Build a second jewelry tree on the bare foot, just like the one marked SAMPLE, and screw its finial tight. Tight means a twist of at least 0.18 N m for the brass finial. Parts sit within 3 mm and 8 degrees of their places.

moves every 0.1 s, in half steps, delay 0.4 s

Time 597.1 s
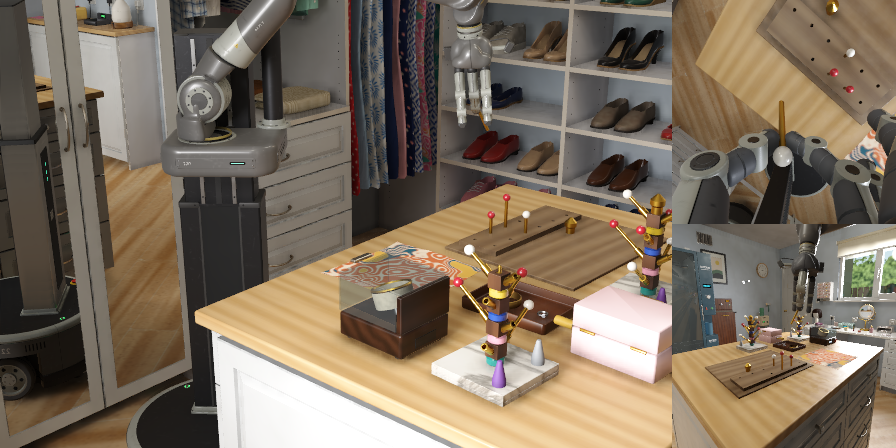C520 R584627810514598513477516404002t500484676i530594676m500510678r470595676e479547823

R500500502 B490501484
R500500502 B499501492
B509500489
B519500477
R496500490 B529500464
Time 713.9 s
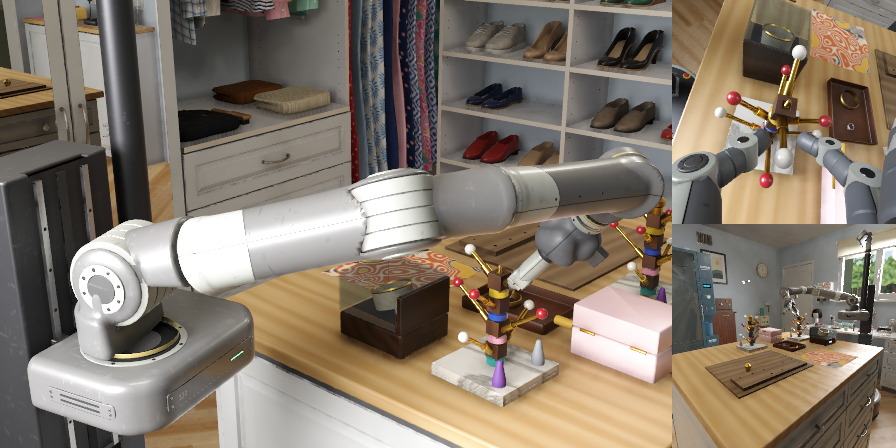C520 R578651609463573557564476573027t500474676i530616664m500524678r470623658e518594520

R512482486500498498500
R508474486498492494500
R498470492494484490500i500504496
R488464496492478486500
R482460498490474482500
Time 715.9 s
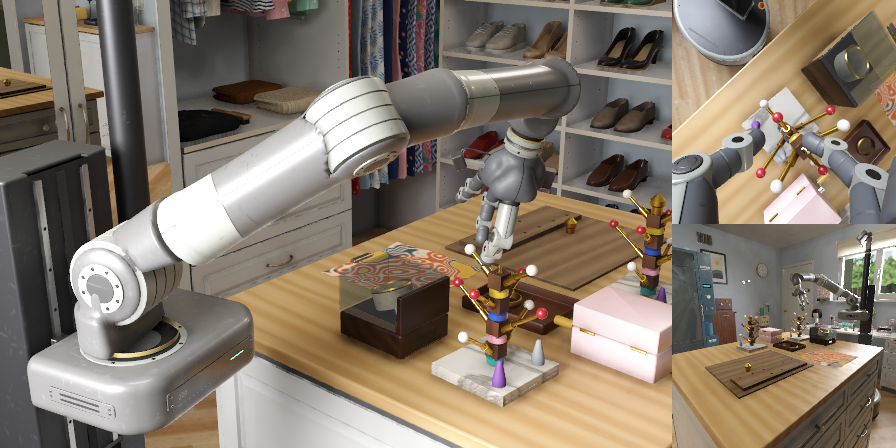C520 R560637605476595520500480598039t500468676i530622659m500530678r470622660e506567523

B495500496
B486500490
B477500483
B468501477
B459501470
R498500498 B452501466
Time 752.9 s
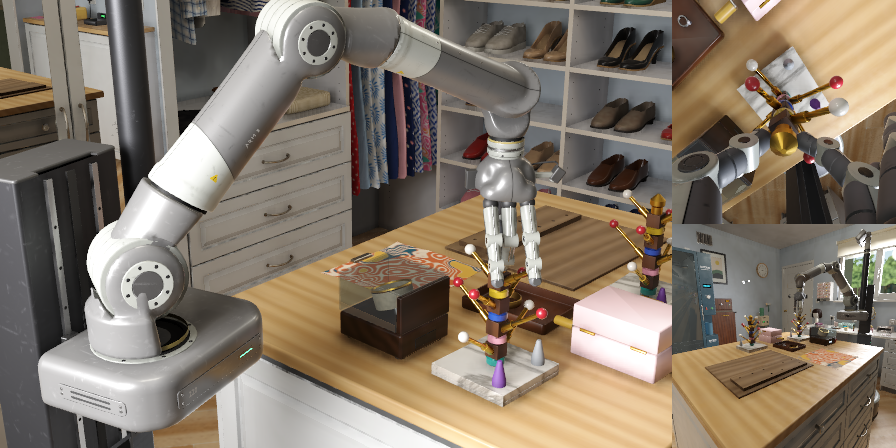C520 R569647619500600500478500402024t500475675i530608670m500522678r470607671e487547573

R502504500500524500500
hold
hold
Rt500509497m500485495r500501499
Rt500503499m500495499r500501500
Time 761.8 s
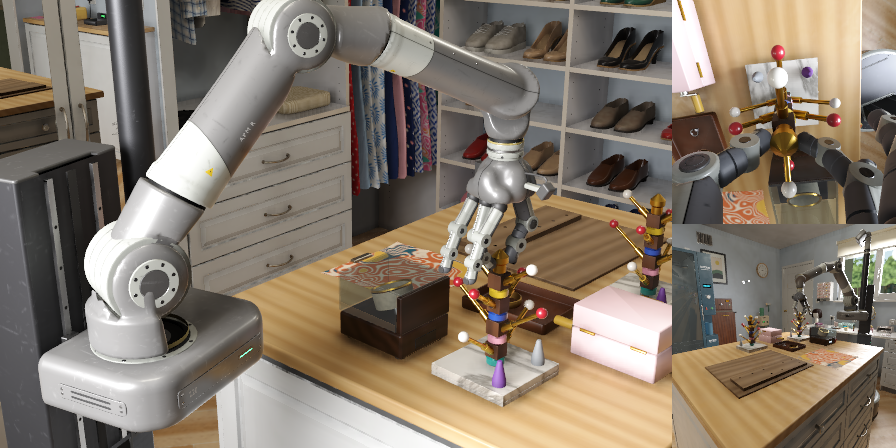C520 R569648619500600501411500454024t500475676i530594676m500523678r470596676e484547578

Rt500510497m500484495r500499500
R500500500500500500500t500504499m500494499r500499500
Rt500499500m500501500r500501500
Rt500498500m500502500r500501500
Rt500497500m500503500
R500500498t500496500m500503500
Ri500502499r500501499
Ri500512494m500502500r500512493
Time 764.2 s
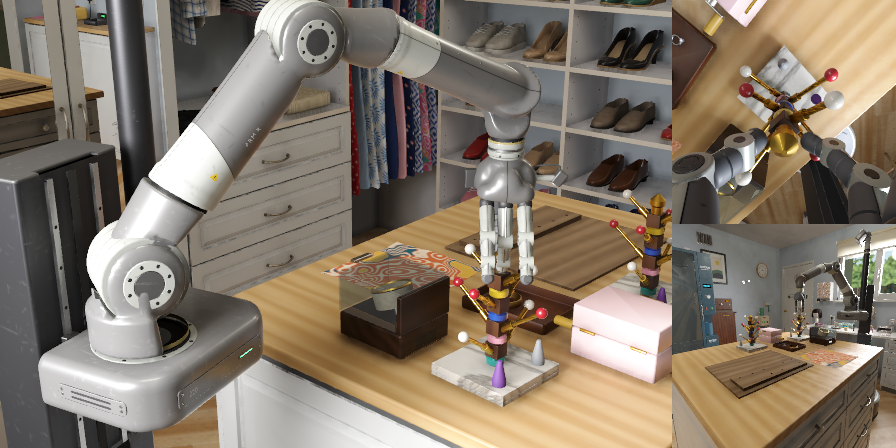C520 R569648619500600500520500402035t500469676i530625657m500528678r470624657e489547570

R500500500500400500500
R498498498500400500500
R500498498500400500500
R500498500500398500500
R500500500500398500500
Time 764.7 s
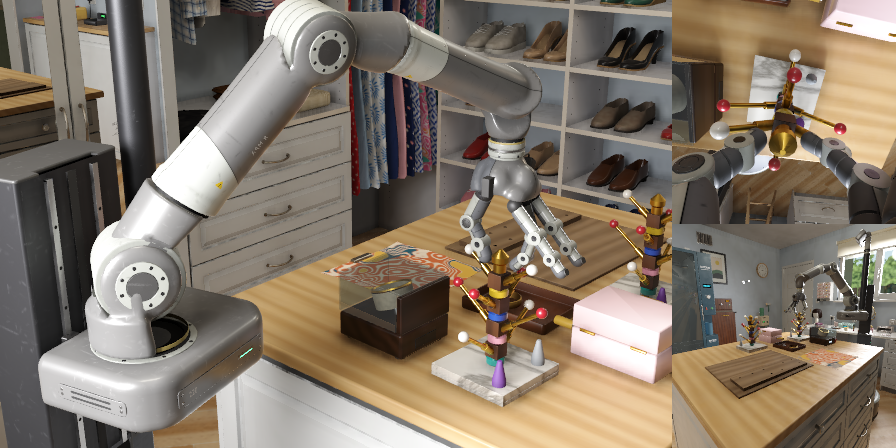C520 R569648619500600500588500453035t500469676i530625657m500528678r470624657e492548565

R500500500500398500500
R500500498500400500500
R500500498500400500500
R498500500500400500500
R500500500500398500500
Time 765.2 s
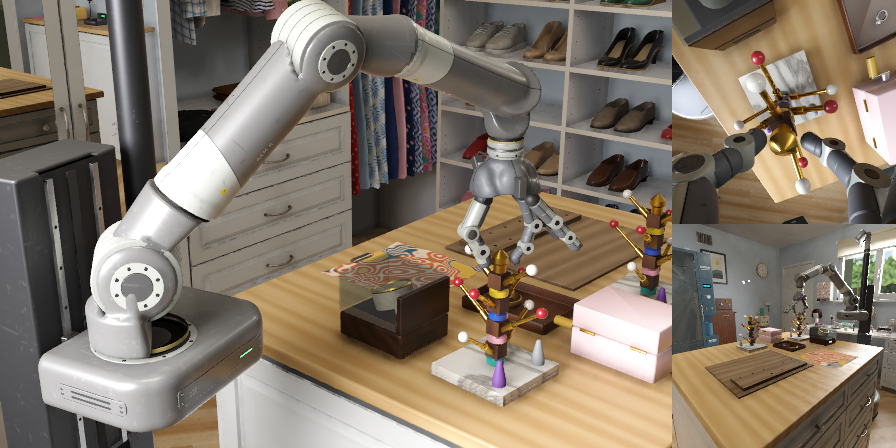C520 R569648619500600500588500548035t500469676i530625657m500528678r470624657e495549560

R500500500500398500500e516512480
R500500500500400500500
R500498500500400500500
R500498500500400500500
R500500500500400500500
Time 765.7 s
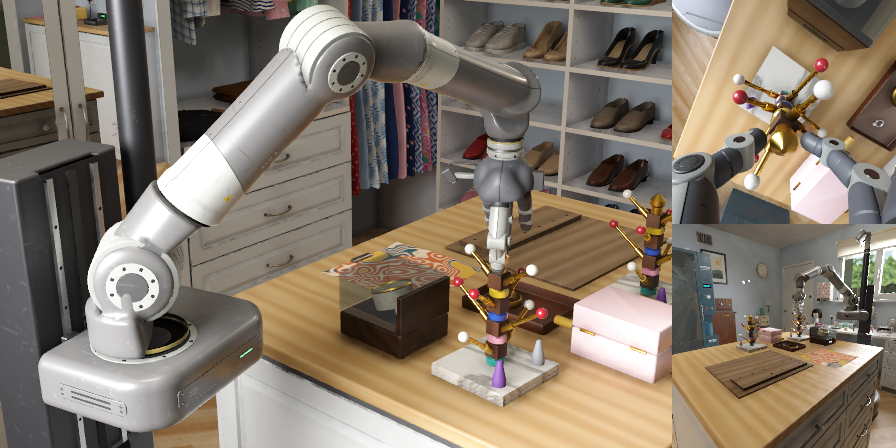C520 R569648619500600500499500600035t500469676i530625657m500528678r470624657e498552555

R500500498500404500500
R500500500500412500500
R500500500500434500500
R500500500500456500500
R498500500500478500500
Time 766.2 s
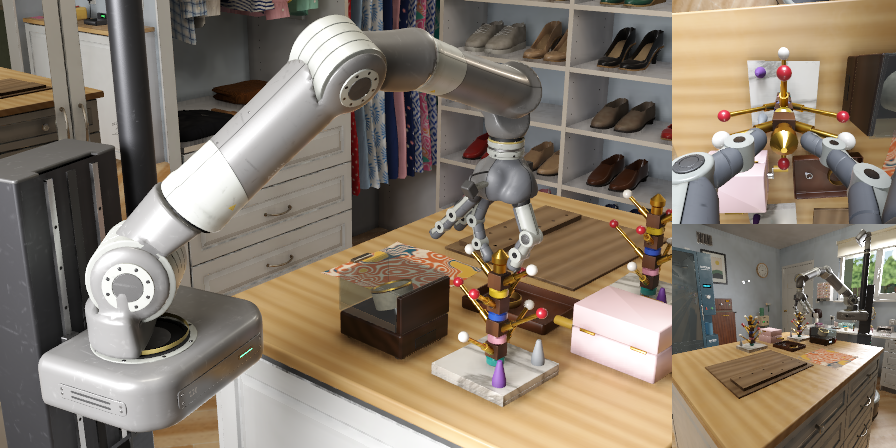C520 R569647619500600501423499564035t500469676i530625657m500528678r470624657e501554550

R498500500500494500500
hold
Rt500504500m500496500
R500500500500500500500t500505500m500494500
Rt500505500
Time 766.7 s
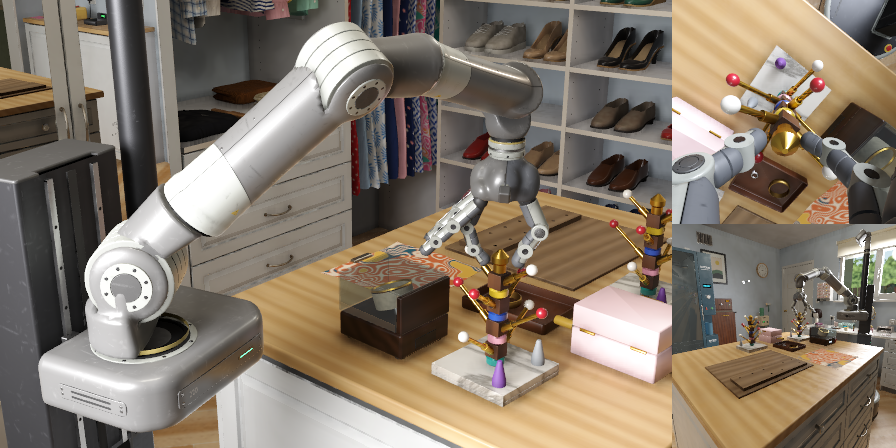C520 R569648619500600500403500522035t500469676i530625657m500528678r470624657e502555549

Rt500505500m500494500
Rt500502500m500500499
Rt500504498i500499501m500492497r500499501
Rt500509497i500495504m500485495r500495504
Rt500512495i500491507m500479492r500493506
R500498500500502500500t500512496i500492507r500493506
R500498500500516498500i500492506r500492506
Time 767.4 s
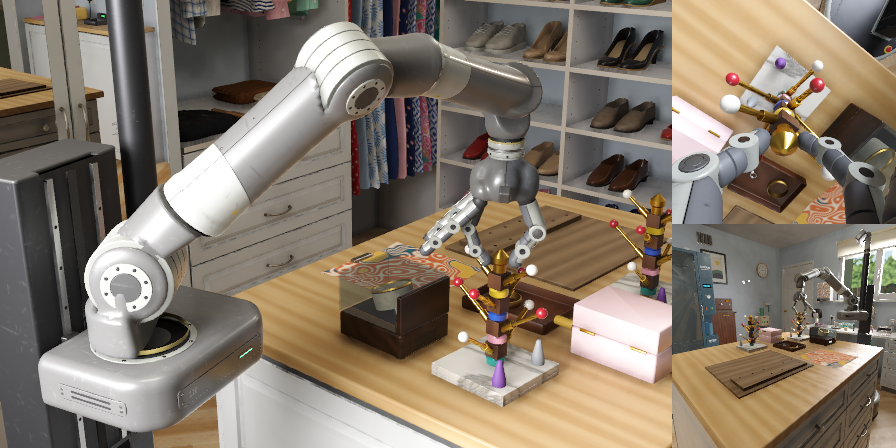C520 R569648619500600500403500522026t500474676i530624657m500524678r470624657e503555549

R500498500500536498500i500492506r500492506e498498500
R500498500500558500500i500492506r500492506
R500498500500578500500i500492505r500492505
R500498500500590500500i500493504r500492505
R500498500500596500500i500497501r500496503
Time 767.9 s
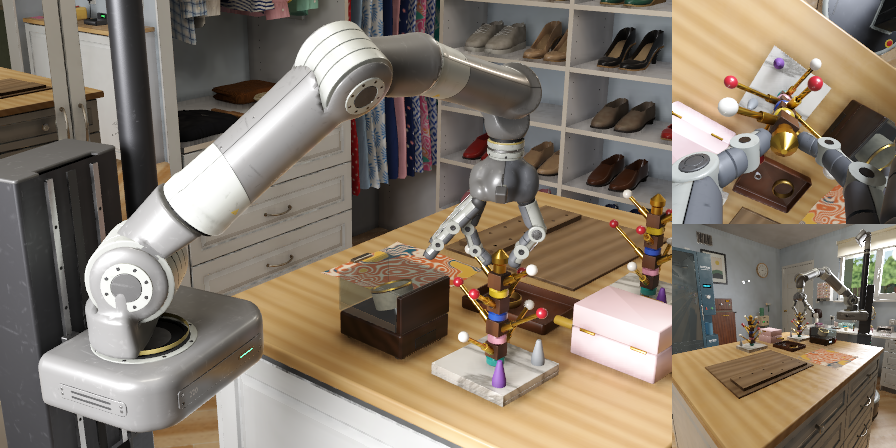C520 R569648619500600500409500541024t500475675i530612667m500523678r470613667e502555549

R500498500500598500500i500496502r500495503
R500498498500600500500t500512496i500494503m500481493
R500498500500602500500i500493504r500500499
R500498500500602500500r500499500
R500498500500602500500i500496502r500498501
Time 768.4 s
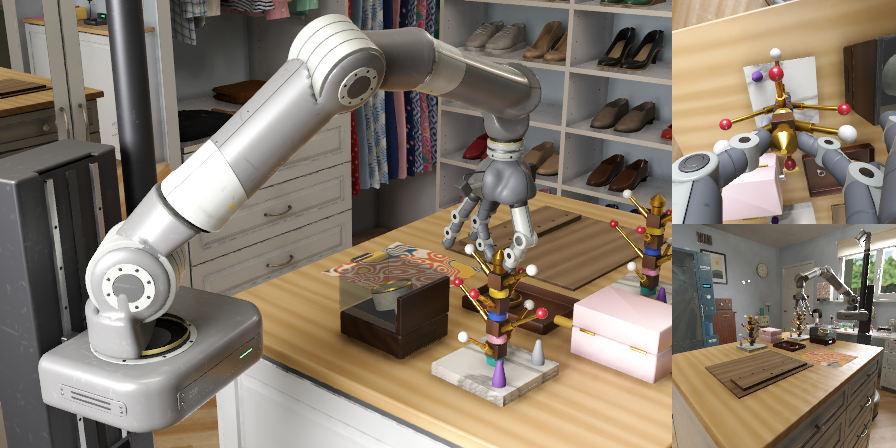C520 R569648619500600500475500597024t500475676i530604672m500523678r470604673e499553553

R500498500500602500500r500495503
R500498500500602500500e492494512
R500498500500602500500
R500498500500602500500
R500498500500602500500
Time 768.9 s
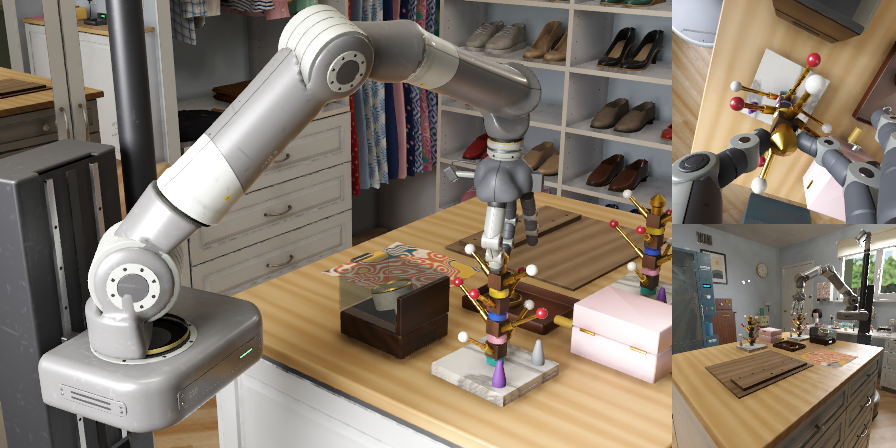C520 R569648619500600500567500574024t500475676i530597676m500522678r470600674e496550558

R500498500500602500500
R500498500500602500500
R500498500500602500500
R500498500500602500500
R500498500500600500500
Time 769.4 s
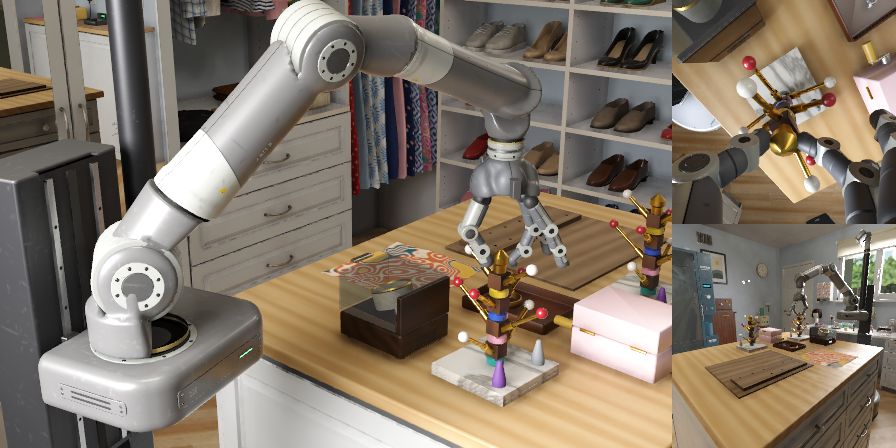C520 R569648619500600500599500485024t500475676i530596676m500522678r470598675e493549563

R500498500500602500500
R500500500500602500500
R500500500500602500500
R500498500500602500500
R500498500498602500500
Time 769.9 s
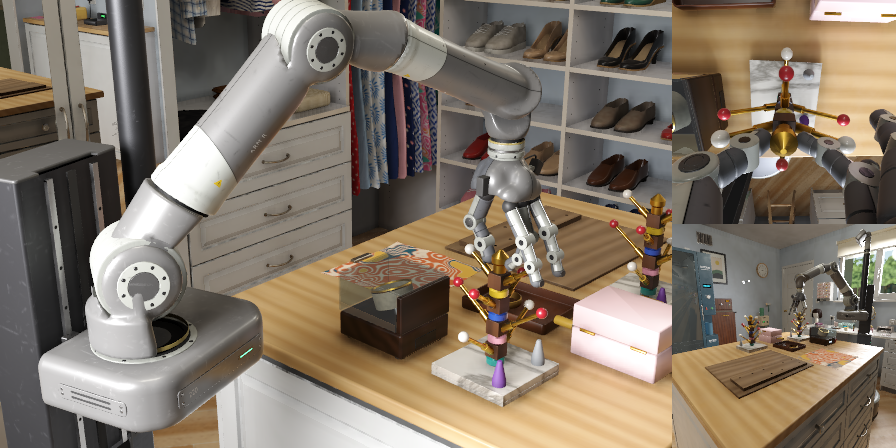C520 R569648619500600500542501409024t500475676i530596676m500522678r470598675e490547568

R500500500498602500500
R500500500500600500500e492500514
R500498500500596500500
R500500500500590500500
R500500500500570500500
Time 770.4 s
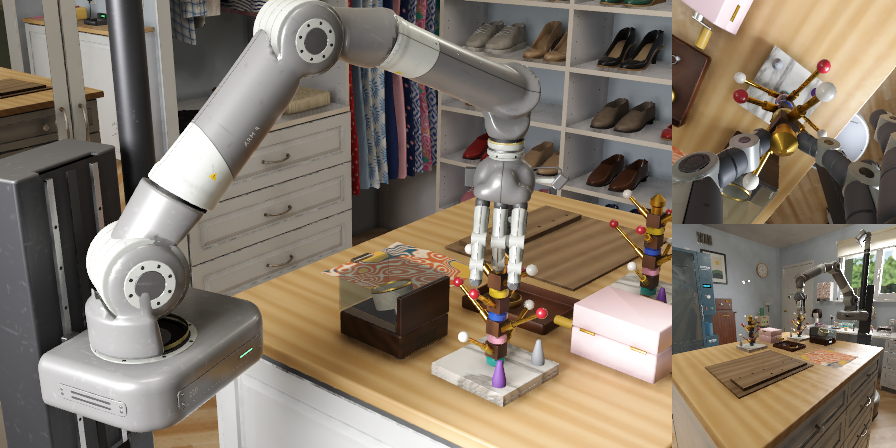C520 R569648619500600500447500415024t500475676i530596676m500522678r470598675e487547574

R500498500500548500500
R500498500500526500500
hold
hold
Rt500510497i500499500m500484495
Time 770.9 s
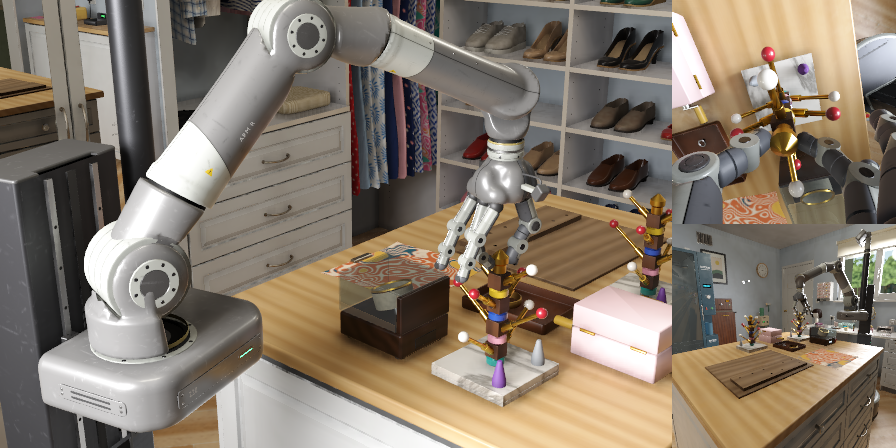C520 R569648619500600501407500464024t500475676i530596676m500523678r470598675e485547578

Rt500504499m500493498
Rt500499500i500501500m500501500
Rt500498500i500501500m500502500
R500500500t500497500m500503500
Rt500496500m500503500
R500500498
Ri500508496m500502500r500508496
Ri500516491r500515491
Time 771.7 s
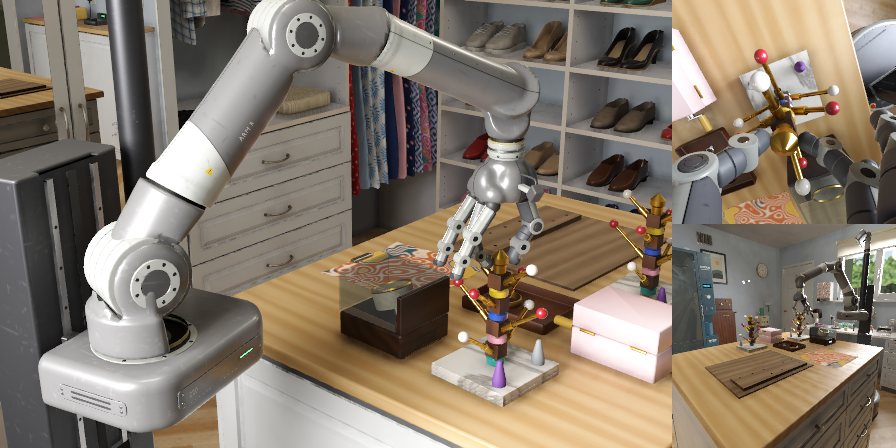C520 R569648619500600500406500467029t500473676i530597676m500525678r470598675e484547578

Ri500516490r500514491
Ri500513491r500517488
R500500500500486500500i500511492r500513489
R500500500500466500500i500512491r500510491
R500500500500442500500r500506495
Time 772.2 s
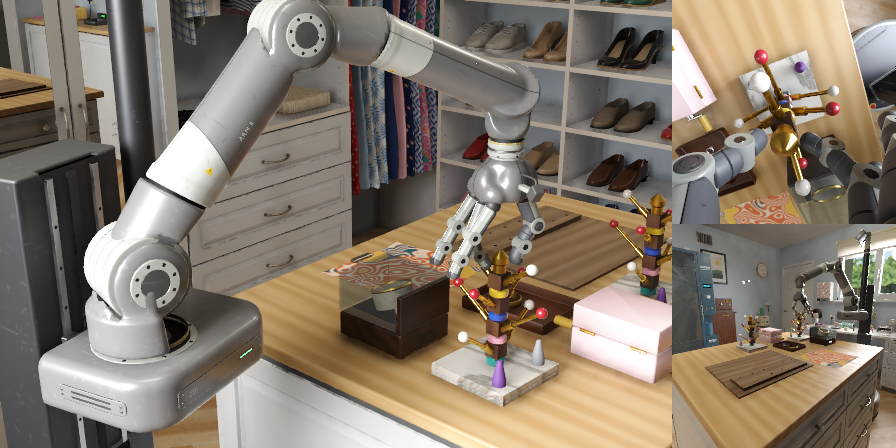C520 R569648619500600500406500467035t500470676i530609669m500528678r470610669e484547578

R500500500500424500500i500505496
R500500500500410500500
R498500500500402500500
R498500500500400500500
R500498500502398500500
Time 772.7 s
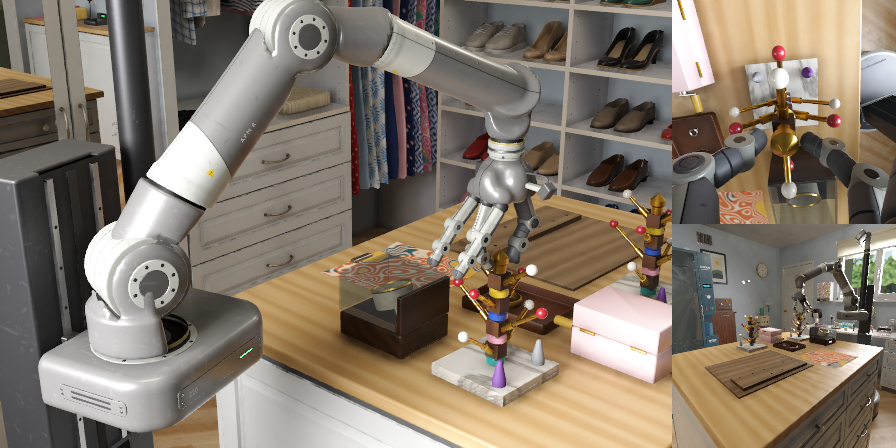C520 R569648619500600500427500432035t500470676i530622659m500528678r470625657e486547576

R500498500502398500500
R500500498500398500500
R500500498500398500500
R500500500500398500500
R500500500500398500500e516504474
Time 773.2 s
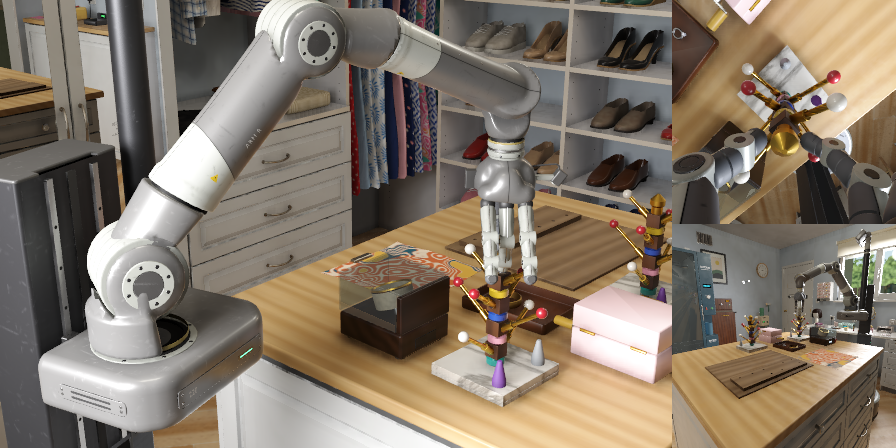C520 R569648619500600500516500401035t500470676i530625657m500528678r470625657e489547570

R498500500500400500500
R500500498500400500500
R500500500500398500500
R500498500500398502500
R500500498500398502500
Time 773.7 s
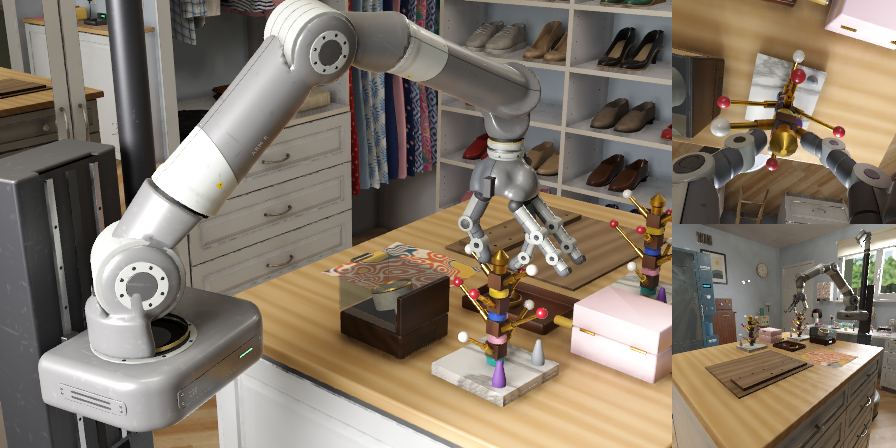C520 R569648619500600500591500459035t500470676i530625657m500528678r470625657e492548564

R500500500500400500500
R498500500500400500500
R498500500500398500500
R500500500500398500500
R500500500500398500500
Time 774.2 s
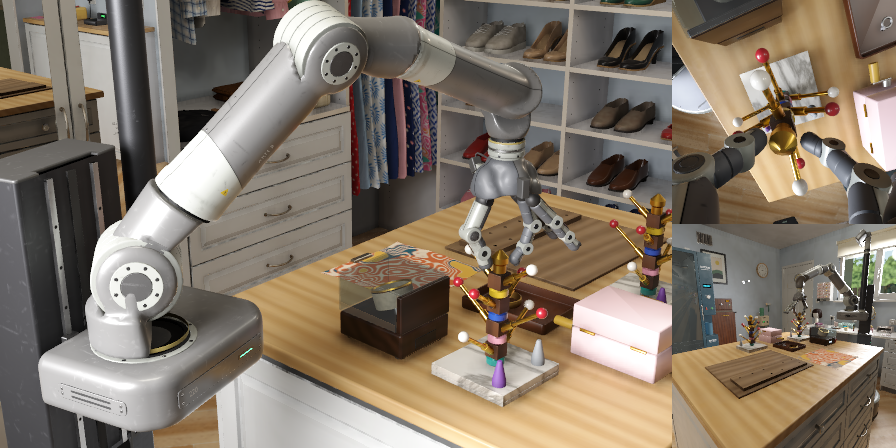C520 R569648619500600500579500561035t500470676i530625657m500528678r470625657e495550560

R500500498500398500500
R500500500500398500500
R500498500500398500500
R500500500500400500500e514514480
R500500500500404500500
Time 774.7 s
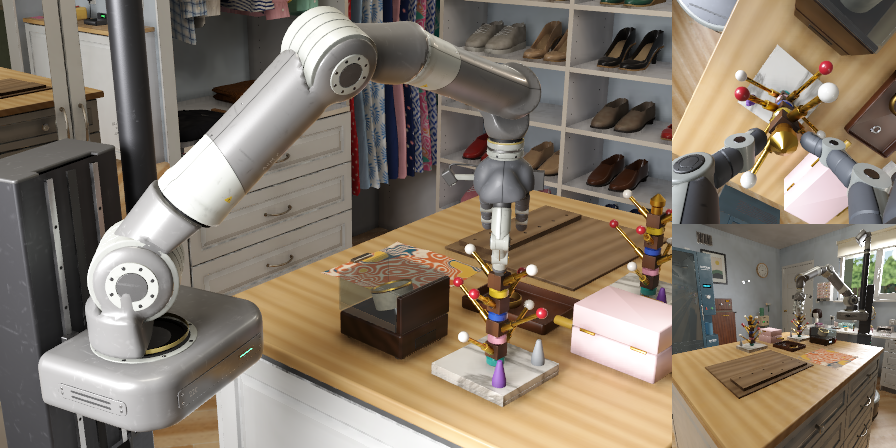C520 R569648619500600500502500600035t500470676i530625657m500528678r470625657e498551555

R500500498500408500500
R500500500500412500500
R500500500500428500500
R500500500500450500500
R498500500500474500500
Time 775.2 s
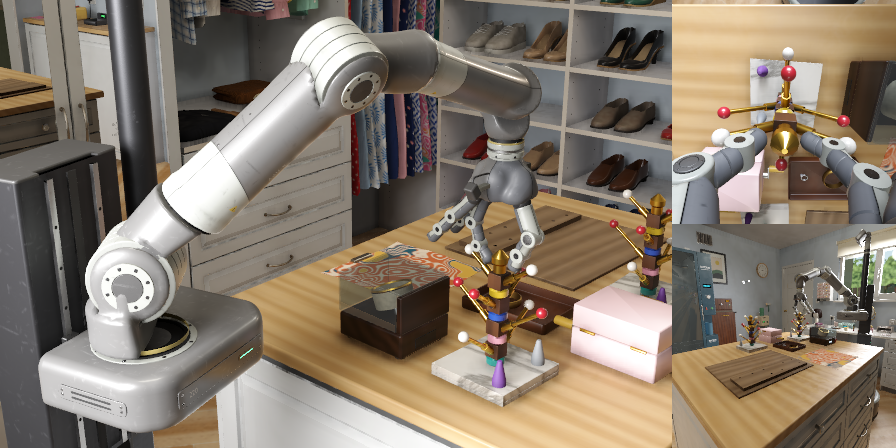C520 R569648619500600500420500559035t500470676i530625657m500528678r470624657e501554550

R500500500500492500500
hold
Rt500502500m500498500
Rt500505500m500494500
hold
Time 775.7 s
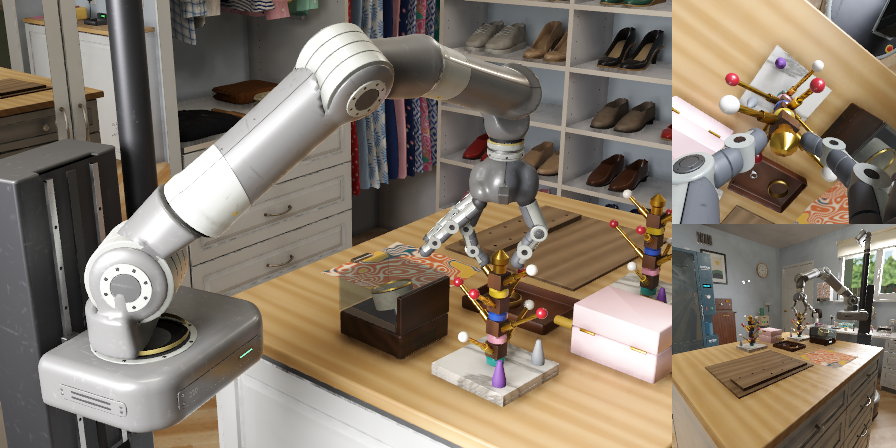C520 R569648619500600501402500522035t500470676i530625657m500528678r470624657e503556549

Rt500505500m500494500
Rt500505500m500500499
Rt500503499m500494498
Rt500507497i500496504m500487495r500496503
Rt500511496i500493506m500479493r500493506
Rt500511496i500493506m500479493r500493506
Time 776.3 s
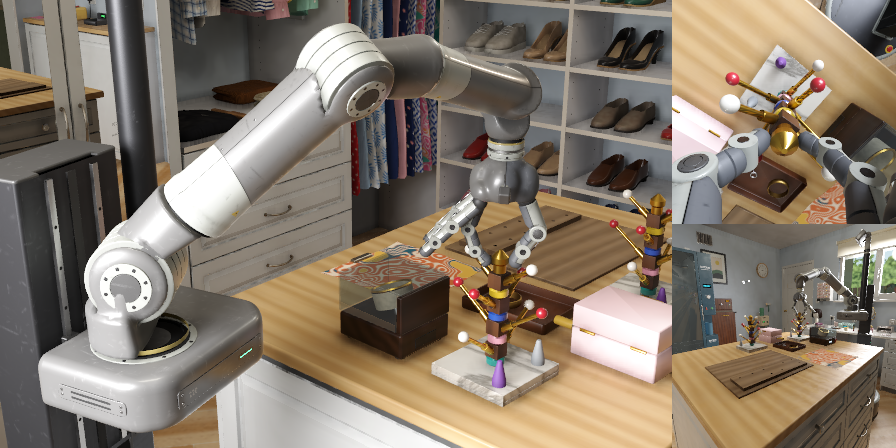C520 R569648619500600501403500522027t500475676i530625657m500525678r470624657e503556549

R500498498500512500500t500511496i500492506r500492506
R500498498500532500500t500512496i500492506m500480493r500492506
R500498498500554500500i500492506r500492506
R500498500500574500500i500492505r500492505
R500498500498588500500i500492505r500492505
R500498500500594500500i500493504r500492505e492492510
